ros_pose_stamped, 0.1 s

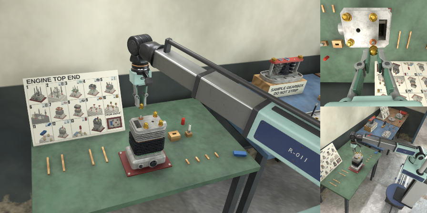R 758 300 278, -12 -1 -99, -5 100 0, 14. Base. Camera -109 606 850, 77 -35 -54, -36 -93 8
pose: {position: {x: 0.7582, y: 0.3001, z: 0.2784}, orientation: {x: 0.025, y: -0.998, z: 0.002, w: 0.061}}
gripper: {position: 0.0140}
base: {forward: 0.0000, left: 0.0000, turn_left: 0.000}

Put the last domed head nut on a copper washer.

pose: {position: {x: 0.7582, y: 0.3001, z: 0.2524}, orientation: {x: 0.070, y: -0.996, z: 0.005, w: 0.061}}
gripper: {position: 0.0068}
